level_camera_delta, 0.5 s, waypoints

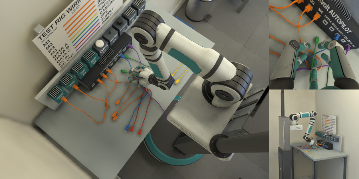R 17 1231 457, -65 66 39, 66 23 71, 46, tips 0 -31 147, 29 -9 146, 18 25 147, -18 25 146, -29 -10 146. Base. Camera 2126, 2 96 29, 100 -2 0

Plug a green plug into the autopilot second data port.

R497495502500500500501t500500500i501500500m501501500r500501500l499500500 B500500500
